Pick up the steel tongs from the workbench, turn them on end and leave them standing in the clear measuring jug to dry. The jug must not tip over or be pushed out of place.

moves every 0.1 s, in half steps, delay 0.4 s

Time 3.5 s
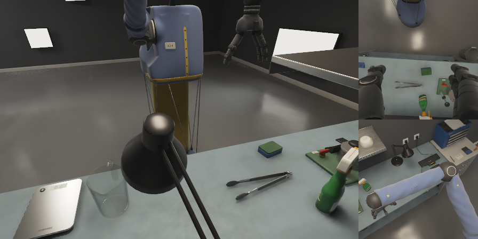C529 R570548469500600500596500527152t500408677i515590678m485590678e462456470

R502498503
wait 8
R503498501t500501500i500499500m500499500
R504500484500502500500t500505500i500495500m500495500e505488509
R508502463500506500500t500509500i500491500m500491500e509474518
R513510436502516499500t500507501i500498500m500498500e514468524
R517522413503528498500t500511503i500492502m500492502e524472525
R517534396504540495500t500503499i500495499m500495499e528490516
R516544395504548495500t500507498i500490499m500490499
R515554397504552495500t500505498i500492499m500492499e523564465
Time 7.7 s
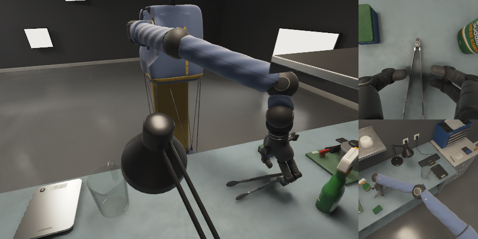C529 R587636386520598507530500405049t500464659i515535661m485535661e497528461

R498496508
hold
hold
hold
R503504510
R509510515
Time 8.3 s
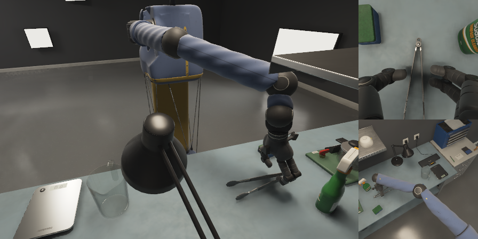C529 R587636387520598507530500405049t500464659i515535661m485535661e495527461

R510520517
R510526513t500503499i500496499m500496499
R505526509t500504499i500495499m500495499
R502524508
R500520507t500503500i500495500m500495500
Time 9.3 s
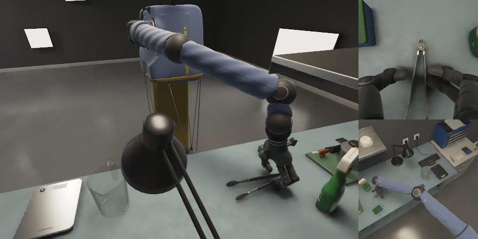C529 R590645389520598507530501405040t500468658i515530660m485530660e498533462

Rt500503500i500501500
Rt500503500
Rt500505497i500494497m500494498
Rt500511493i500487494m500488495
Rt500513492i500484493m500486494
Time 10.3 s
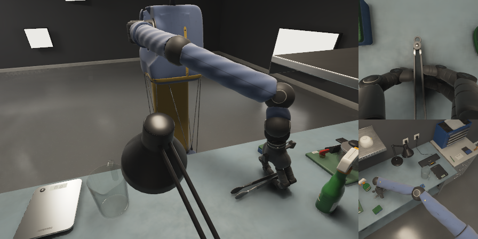C529 R590648389520598507530500405015t500481655i515516657m485520656e498535462

Rt500510496i500489496m500494499
Rt500509496i500488496
hold
R499496505t500511495i500487495m500493498
R499494505
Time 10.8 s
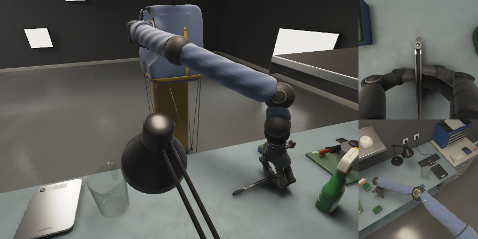C529 R590647389520598507530500405009t500485656i515515658m485517657e497535462

R498492504
hold
R498494504
R499494505
R498494504
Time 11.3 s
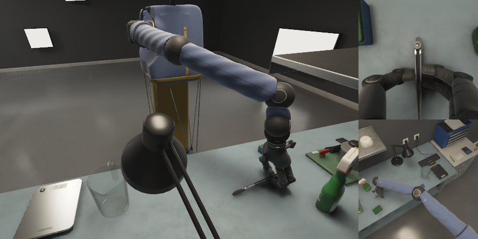C529 R589647389520598507530500405009t500484657i515514660m485517659e497534462

hold
R499496505
Rt500513492i500485492m500491495
Rt500515491i500484491m500489494
R499494505t500517490i500482490m500488494
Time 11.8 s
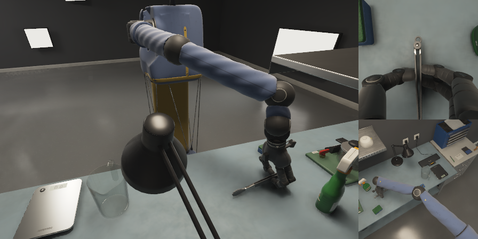C529 R589646389520598507530500405009t500484658i515514660m485517659e497534462

R497474507e507488500
R494450506i500481490m500488494
R484422505
R474402504
R456392501502500496500
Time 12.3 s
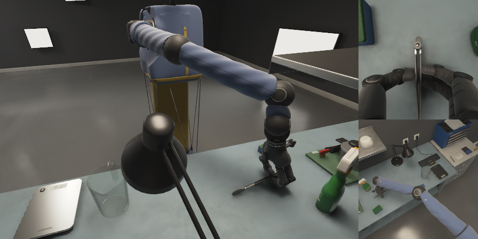C529 R589645389520598507530500405008t500484658i515514660m485516659e496534461

R442392500505500492500e415438474
R431394495507500484500
R431402495508500479500
R424414490509502476500
R419428490511502475500e376496484
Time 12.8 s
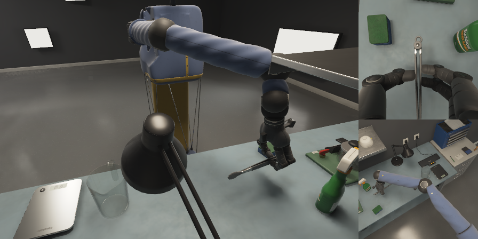C529 R582622389523597506530499405008t500484658i515514660m485516659e483519456

R411436488512500474500
R402432489513500471500
R397432487512500469500e364518502
R395430484512502469500
R393434485510500470500
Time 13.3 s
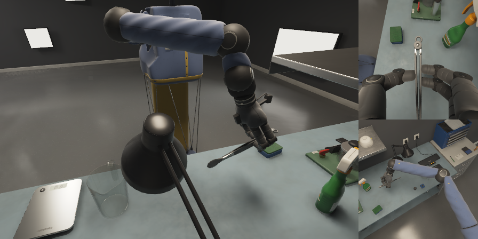C529 R562598386542590512529499404008t500484658i515514660m485516659e446509449

R387440484510500470500e386526520
R383448484512500469500
R380456483512500469500
R382462482512502469500e410534526
R385464480511502468500
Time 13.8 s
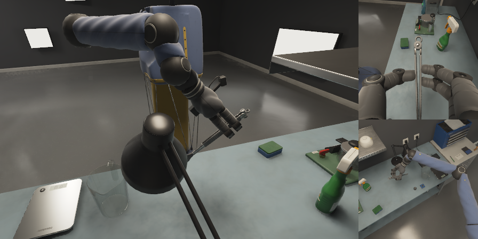C529 R534580382565574519528500404008t500484658i515514660m485516659e407512450

R384466478509500469500
R380468474510500470500
R378470475512500469500e462516518
R381478481510500470500
R382484482509500472500
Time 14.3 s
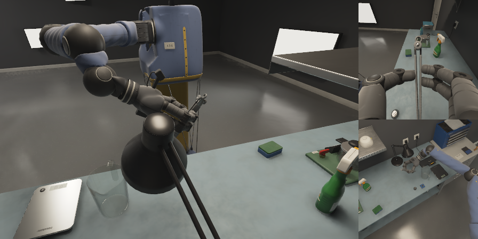C529 R502568376583550524527502404008t500484658i515514660m485516659e379520458

R394486482508500474500
R408490483508500481500
R421492489504500488500i500481489
R440494497503500493500
R456498501
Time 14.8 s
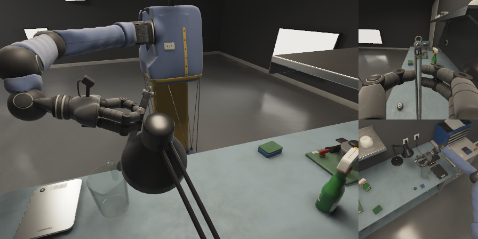C529 R469561369594524526526503404008t500484658i515514660m485516659e365526465

R472496500
R490496503500500500500
hold
hold
hold
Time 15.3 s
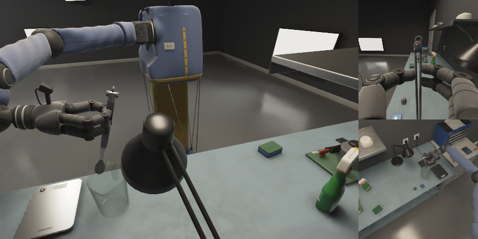C529 R450560366595515527526504404008t500484658i515514660m485516659e363524466

hold
hold
R507496503
R509494504
hold
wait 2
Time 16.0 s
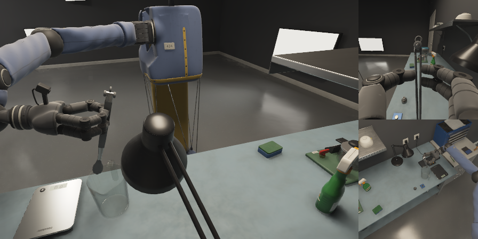C529 R449560366595514527526504404008t500484658i515514660m485516659e363524466

R505508509
R510520513
R511534514502500499500
R510546513t500517490i500481488
R508558509503502501500
R506560506504502500500
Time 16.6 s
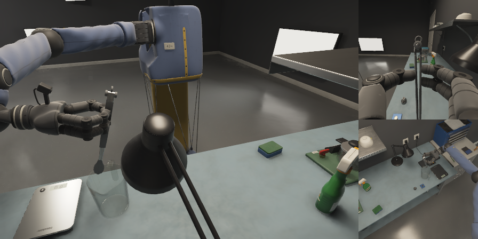C529 R450561366595514527526504404008t500484658i515514660m485516659e363524466

R504562502504502500500e518534491
R504558500
R504552502
R507546503
R505542504
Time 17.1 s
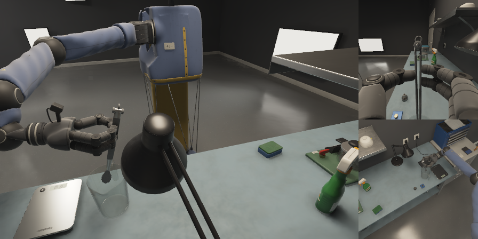C529 R452575368596513527526507404008t500484658i515514660m485516659e363533466

R506538506
R504532507
R502528508
R500520507
R501514506
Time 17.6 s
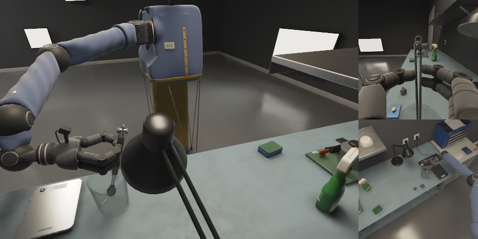C529 R453590367596513526526508404008t500484658i515514660m485516659e366540465

R503510505
R502506503
R502502503
hold
hold
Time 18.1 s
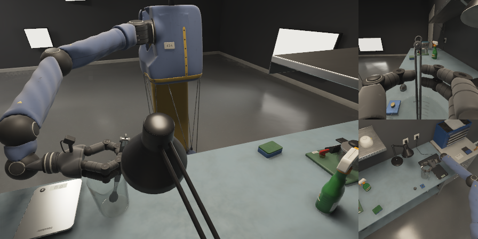C529 R453598368596513526525508404008t500484658i515514660m485516659e367544465

hold
hold
Rt500517491i500480487
R500496504
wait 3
Rt500509496i500489494m500494497
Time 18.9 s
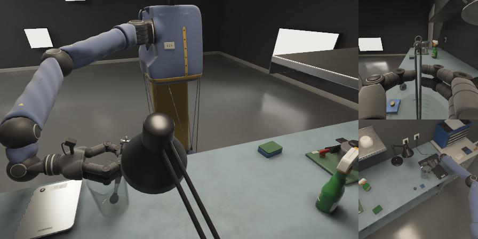C529 R453599368596513526525508404008t500484658i515514660m485516659e368544465

R502494503t500500499i500499500m500499500
R502492503t500498500i500501500m500501500
Rt500497500i500503500m500502500
R502494503t500498499i500503499m500503499
R499494503t500495500i500507499m500506499
R492492502t500487498i500516498m500514498
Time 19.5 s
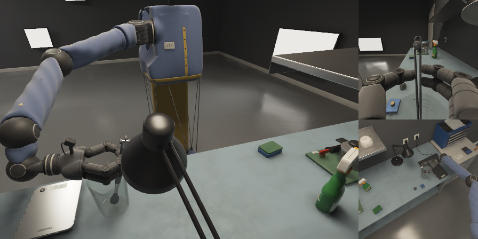C529 R453599368596513526525508404010t500483659i515514661m485517660e368544465

R482490501t500480504i500523504m500519506
R472488496i500517505m500517508
R462488490t500494503i500506504m500506504
R452484489t500502501m500498500
R442480488
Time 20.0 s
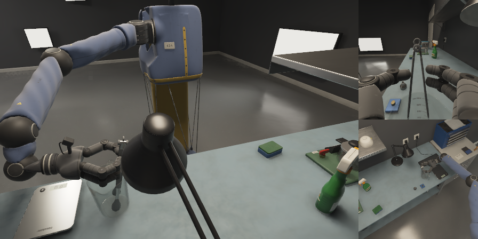C529 R451598367596513526525508404037t500469659i515528660m485530660e368543464

R433474486t500502500
R428474485t500500501i500499500
R434472488t500499500
R446476492
R455476492e522518489
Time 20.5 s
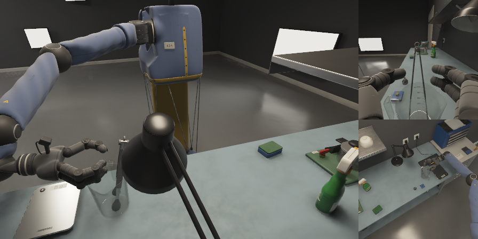C529 R437595363596513526525508404056t500461664i515539665m485539666e369539463

R463476492
R473482498
R486486499
R495490503
hold
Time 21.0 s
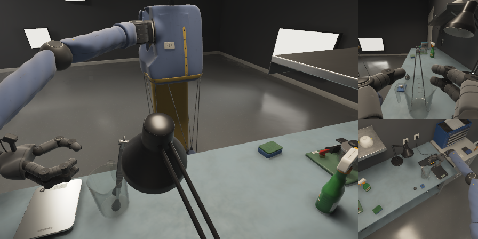C529 R421589359596513526525508404056t500460664i515538665m485539666e371536462

hold
R503496505
hold
hold
hold
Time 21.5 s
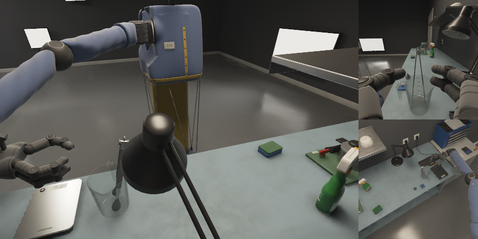C529 R417587358596513526525508404056t500460664i515538665m485539666e372536462

hold
hold
hold
hold
hold
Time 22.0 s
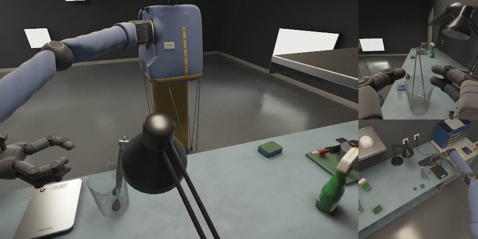C529 R417587358596513526525508404056t500460664i515538665m485539666e372536462

done
